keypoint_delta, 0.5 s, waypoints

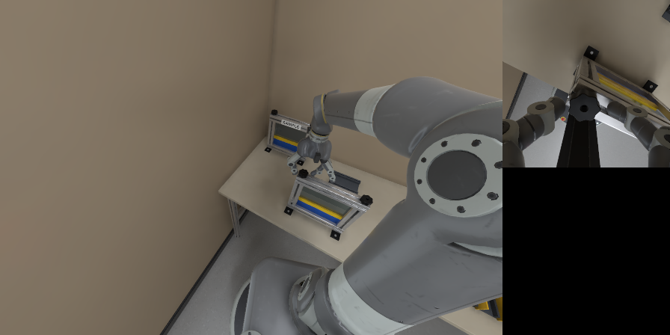R 218 526 434, 0 100 0, 100 0 -10, 50, tips 0 -38 175, 30 106 171, 0 36 177, -30 105 172. Base. Camera 821, 0 76 65, 100 0 0

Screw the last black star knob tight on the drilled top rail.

R499483501493501505511500503t500495501i500517487m500505500r500519486 B500500500
